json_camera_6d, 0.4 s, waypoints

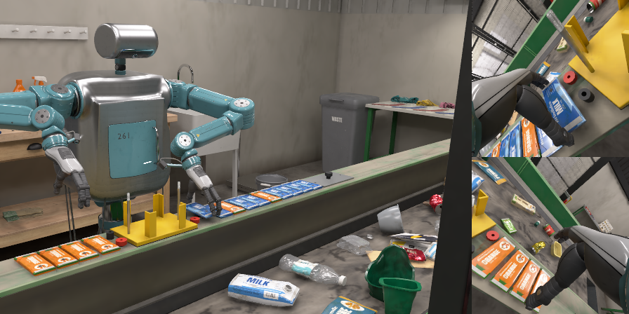R -431 111 1365, -8 98 16, 71 17 -68, 96, tips 15 -26 114, 21 120 115, 4 120 116. L -109 167 1714, 4 96 28, -70 -18 69, 96, tips 15 20 118, 22 -111 122, 4 -110 123. Base. Camera 593, 3 -97 -23
{"right": {"position": [-0.431, 0.111, 1.365], "rotation": [0.700, -0.055, 0.712, 0.709, 0.170, -0.684], "gripper": 0.096, "thumb": [0.015, -0.026, 0.114], "index": [0.021, 0.120, 0.115], "middle": [0.004, 0.120, 0.116]}, "left": {"position": [-0.109, 0.167, 1.714], "rotation": [-0.715, 0.224, -0.662, -0.698, -0.177, 0.694], "gripper": 0.096, "thumb": [0.015, 0.020, 0.118], "index": [0.022, -0.111, 0.122], "middle": [0.004, -0.110, 0.123]}, "base": [0.000, 0.000, 0.000]}

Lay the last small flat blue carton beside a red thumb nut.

{"right": {"position": [-0.431, 0.111, 1.366], "rotation": [0.699, -0.054, 0.713, 0.710, 0.170, -0.683], "gripper": 0.096, "thumb": [0.015, -0.026, 0.114], "index": [0.021, 0.121, 0.114], "middle": [0.004, 0.120, 0.116]}, "left": {"position": [-0.106, 0.185, 1.722], "rotation": [-0.706, 0.225, -0.671, -0.707, -0.172, 0.686], "gripper": 0.096, "thumb": [0.015, 0.017, 0.119], "index": [0.022, -0.106, 0.123], "middle": [0.004, -0.107, 0.124]}, "base": [0.000, 0.000, 0.000]}
